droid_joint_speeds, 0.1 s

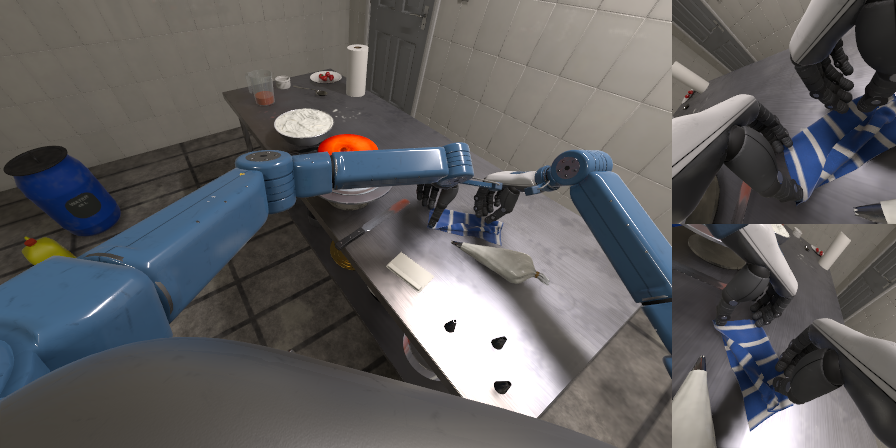R joints 43 41 -33 88 63 -74 -10, 813 -309 38, -8 2 -100, 82 57 -5, 10, tips 22 51 176, 29 83 178, 6 83 178, -18 85 172, -39 88 155. L joints 73 5 -85 75 40 -75 70, 824 -161 22, -4 1 -100, -100 7 4, 64, tips 13 2 176, 30 -83 178, 6 -83 178, -18 -85 172, -39 -87 155. Torso joints 380. Camera 136 16 651, 65 16 -75, 23 -97 0

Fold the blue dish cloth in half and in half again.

[-0.01, -0.03, -0.03, -0.03, -0.03, 0.02, 0.00, 0.91, 0.000, 0.000, 0.000, 0.000, 0.000, 0.000, 0.000, 0.000, 0.000, 0.000, 0.000, 0.000, 0.000, 0.000, 0.000, 0.00, 0.00, 0.00, 0.00, 0.00, 0.00, 0.00, 0.53, 0.000, 0.000, 0.000, 0.000, 0.000, 0.000, 0.000, 0.000, 0.000, 0.000, 0.000, 0.000, 0.000, 0.000, 0.000, 0.001]
